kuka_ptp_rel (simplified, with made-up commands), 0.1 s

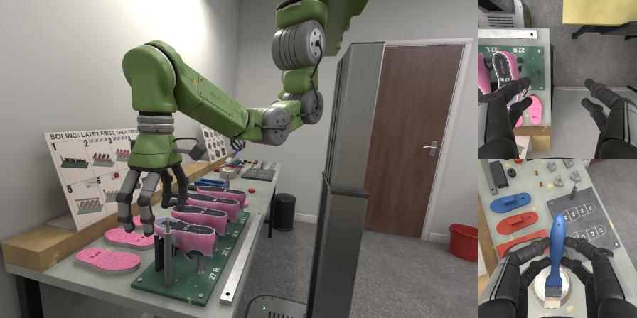R joints 39 24 40 32 5 -107 -168, 451 -663 1003, -21 -45 -87, -94 33 5, 17, tips 19 -16 146, 18 17 146, -18 12 146, -18 -18 146. L joints 58 -17 74 55 61 -149 -87, 298 535 1037, 0 0 -100, 0 100 0, 84, tips 18 50 146, 18 -50 146, -18 -51 146, -18 50 146. Torso joints 833. Base. Camera 64 868 1219, 24 -95 -18, -97 -25 5

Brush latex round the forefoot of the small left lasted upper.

R: PTP_REL {A1 0.42, A2 1.05, A3 -1.05, A4 -0.65, A5 -0.17, A6 0.88, A7 -0.53}
R: GRIP(2.0)
L: PTP_REL {A1 -0.36, A2 -1.29, A3 1.01, A4 0.65, A5 0.17, A6 -0.36, A7 0.61}
SET_base({forward 0.1, left 0.9, turn_left 0.02})
